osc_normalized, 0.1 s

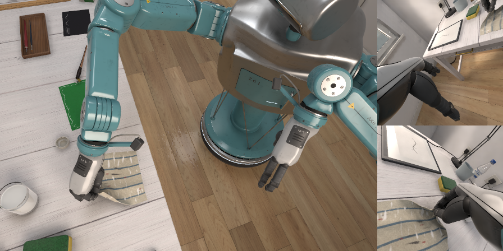R 750 -295 793, 0 0 -100, 100 -7 0, 0, tips 17 48 121, 21 58 126, 5 50 122. L 530 69 879, 0 0 -100, -100 0 0, 96, tips 15 12 123, 21 -106 124, 4 -106 125. Camera 840 -50 1430, -49 -16 -86, -42 91 7

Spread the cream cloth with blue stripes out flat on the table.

[0.017, -0.001, -0.003, 0.000, 0.000, 0.000, 1.00, 0.000, 0.000, 0.000, 0.000, 0.000, 0.000, 0.000, 0.000, 0.000, 0.000, 0.000, 0.000, 0.000, 0.000, 0.000, -1.00, 0.000, 0.000, 0.000, 0.000, 0.000, 0.000, 0.000, 0.000, 0.000]
